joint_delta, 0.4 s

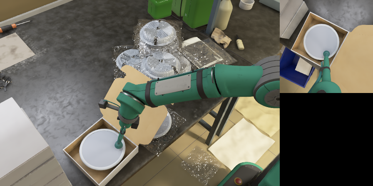R joints 54 38 9 73 -12 55 155, 488 -565 36, 15 -14 -98, -71 -70 -1, 40. Torso joints 505. Camera 753 -148 938, -43 -48 -77, -75 66 1

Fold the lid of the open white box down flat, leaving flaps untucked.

R510458482502512545466500
